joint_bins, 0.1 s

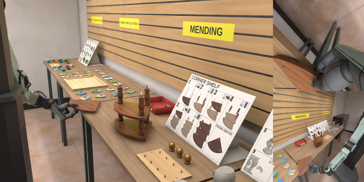R joints 3 29 37 -66 -49 -86, 716 -244 11, 51 -86 7, 4 -6 -100, 5, tips 20 42 148, 30 67 150, 9 67 149, -13 50 71. Torso joints 668. Base. Camera -854 -305 576, 94 -19 -29, -20 -98 0

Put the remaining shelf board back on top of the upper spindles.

128 126 135 132 126 122 0 128 128 128 128 128 128 128 128 128 128 128 128 128 128 128 128
